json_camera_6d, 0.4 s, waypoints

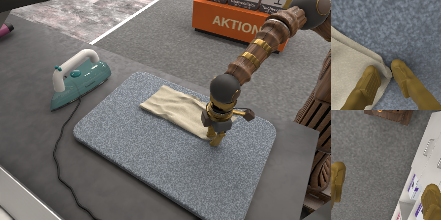R 491 -430 870, 3 66 75, -54 64 -54, 100. L 151 87 698, 3 66 75, 20 73 -65, 17. Camera 1532, -3 -66 -75
{"right": {"position": [0.491, -0.430, 0.870], "rotation": [0.841, 0.387, -0.379, -0.541, 0.643, -0.542], "gripper": 0.100}, "left": {"position": [0.151, 0.087, 0.698], "rotation": [0.979, -0.167, 0.112, 0.200, 0.731, -0.653], "gripper": 0.017}}

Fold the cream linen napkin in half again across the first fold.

{"right": {"position": [0.491, -0.430, 0.869], "rotation": [0.841, 0.387, -0.378, -0.540, 0.643, -0.543], "gripper": 0.100}, "left": {"position": [0.149, 0.082, 0.708], "rotation": [0.979, -0.168, 0.111, 0.200, 0.731, -0.653], "gripper": 0.000}}
